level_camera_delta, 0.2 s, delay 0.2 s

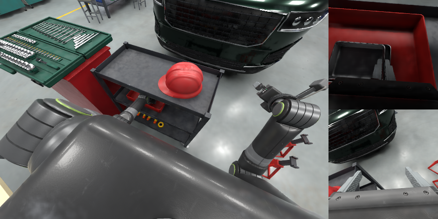R 441 367 293, 44 51 74, 76 23 -61, 110. L -92 797 574, 26 78 56, 89 2 -45, 7. Camera 1303, 0 86 50, 100 0 0

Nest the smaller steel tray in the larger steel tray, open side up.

R500500500 L486466471515500492502
